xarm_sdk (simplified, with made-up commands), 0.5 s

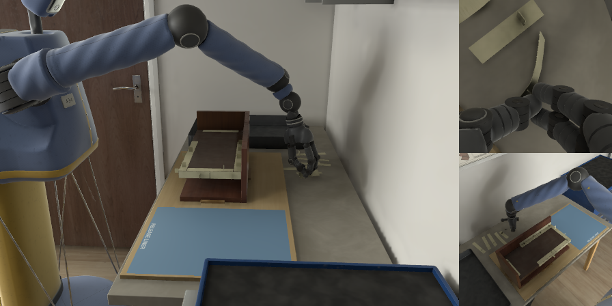R 997 13 45, 26 -8 -96, 79 -55 26, 0, tips 0 -4 175, 15 6 178, -15 4 178. Base. Camera 815 -1462 649, -6 94 -34, 100 7 0
arm.set_servo_cartesian([997.0, 12.8, 45.0, 165.0, -4.6, 56.3])
arm.set_gripper_position(0)
arm.move_thumb(0.0, -4.4, 175.3)
arm.move_index(15.2, 5.8, 177.6)
arm.move_middle(-15.2, 4.5, 177.6)
base.move(0.0, 0.0, 0.0)

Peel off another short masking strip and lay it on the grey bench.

arm.set_servo_cartesian([993.6, 12.3, 37.5, 165.0, -4.7, 56.3])
arm.move_thumb(0.0, 1.8, 172.3)
arm.move_index(15.2, 0.6, 175.5)
arm.move_middle(-15.2, -1.7, 174.8)
